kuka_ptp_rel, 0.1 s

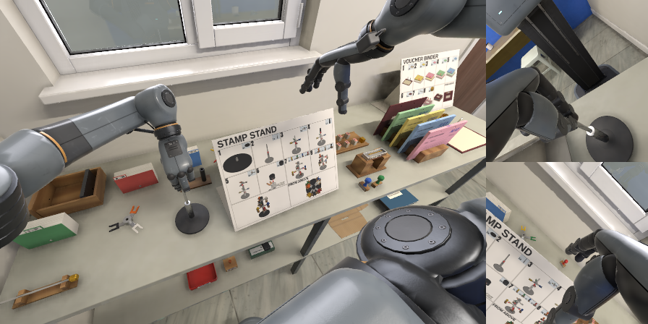R joints 47 147 -58 115 -39 44 162, 420 -435 378, 0 0 -100, 100 0 0, 96, tips 17 -13 122, 29 106 124, 6 107 125, -18 107 121. L joints 93 14 -97 42 -46 104 39, 502 -59 178, -1 -1 -100, 100 -6 -1, 0, tips 18 -41 123, 24 -48 124, 6 -53 124, -14 -43 57. Torso joints 614. Base. Camera 120 -39 620, 61 -35 -72, -49 -87 0

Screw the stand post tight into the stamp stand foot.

R: PTP_REL {A1 -0.04, A2 0.00, A3 0.06, A4 0.00, A5 -0.02, A6 0.00, A7 0.05}
L: PTP_REL {A1 0.88, A2 -1.58, A3 -0.85, A4 -1.32, A5 -1.87, A6 1.84, A7 -6.00}
L: GRIP(0.2)
